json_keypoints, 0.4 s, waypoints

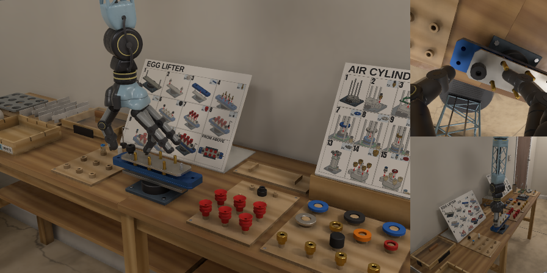R 607 84 899, -1 0 -100, 29 -96 0, 74, tips 0 -49 175, 30 125 157, 0 49 178, -30 125 157. Base. Camera -279 -722 1381, 79 50 -36, 53 -85 -1
{"arm": {"points": [608.2, 84.6, 1018.7, 593.8, 129.4, 898.6, 620.9, 39.1, 898.7], "thumb": [0.0, -49.0, 175.5], "index": [30.3, 124.5, 157.1], "middle": [0.0, 48.6, 177.6], "ring": [-30.3, 124.8, 156.7]}, "base": [0.0, 0.0, 0.000]}

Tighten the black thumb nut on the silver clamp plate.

{"arm": {"points": [609.3, 84.7, 1018.5, 588.4, 126.9, 898.5, 628.5, 41.5, 898.6], "thumb": [0.0, -49.4, 175.5], "index": [30.3, 124.0, 158.1], "middle": [0.0, 48.5, 177.5], "ring": [-30.3, 125.2, 156.7]}}
